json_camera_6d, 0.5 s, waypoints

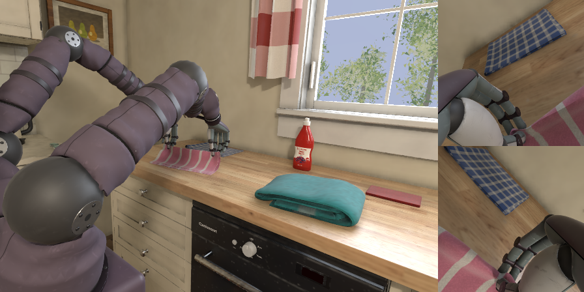R -21 29 1115, -4 98 21, 41 -18 89, 0, tips 15 31 139, 21 45 141, 4 43 140, -13 42 136, -28 45 121. L -225 -1 1209, -3 98 21, -41 18 -90, 0, tips 15 -33 140, 23 -46 142, 4 -46 141, -13 -43 136, -28 -45 121. Camera 326, 4 -98 -21
{"right": {"position": [-0.021, 0.029, 1.115], "rotation": [-0.911, -0.121, 0.394, 0.410, -0.178, 0.894], "gripper": 0.000, "thumb": [0.015, 0.031, 0.139], "index": [0.021, 0.045, 0.141], "middle": [0.004, 0.043, 0.140], "ring": [-0.013, 0.042, 0.136], "little": [-0.028, 0.045, 0.121]}, "left": {"position": [-0.225, -0.001, 1.209], "rotation": [0.912, 0.117, -0.392, -0.408, 0.180, -0.895], "gripper": 0.000, "thumb": [0.015, -0.033, 0.140], "index": [0.023, -0.046, 0.142], "middle": [0.004, -0.046, 0.141], "ring": [-0.013, -0.043, 0.136], "little": [-0.028, -0.045, 0.121]}}

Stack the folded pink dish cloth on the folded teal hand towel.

{"right": {"position": [0.008, -0.052, 1.006], "rotation": [-0.912, -0.120, 0.393, 0.409, -0.175, 0.896], "gripper": 0.000, "thumb": [0.016, 0.047, 0.134], "index": [0.020, 0.034, 0.136], "middle": [0.004, 0.038, 0.138], "ring": [-0.013, 0.042, 0.136], "little": [-0.028, 0.045, 0.121]}, "left": {"position": [-0.195, -0.082, 1.102], "rotation": [0.911, 0.119, -0.394, -0.410, 0.175, -0.895], "gripper": 0.000, "thumb": [0.016, -0.049, 0.135], "index": [0.020, -0.034, 0.137], "middle": [0.004, -0.040, 0.138], "ring": [-0.013, -0.043, 0.136], "little": [-0.028, -0.045, 0.121]}}
